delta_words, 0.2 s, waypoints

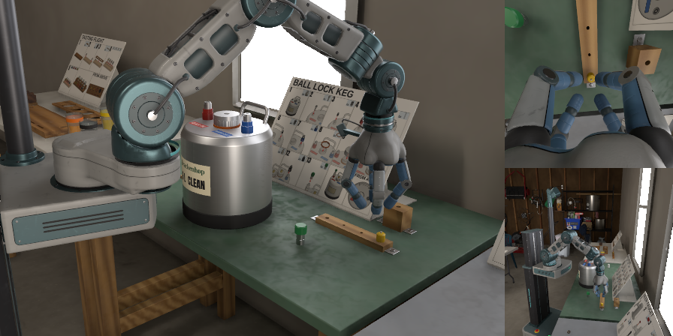R 259 450 1049, 6 100 4, 99 -5 -13, 34, tips 0 -27 157, 26 0 158, 0 26 157, -26 0 157. Base. Camera 554, 0 34 94, 100 -1 0

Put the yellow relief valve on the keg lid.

R right 10 down 18 near 2 tipnear 2 ccw 1 tipleft 3 open 1t500500501i500500500m500500500r500500500 B500500500
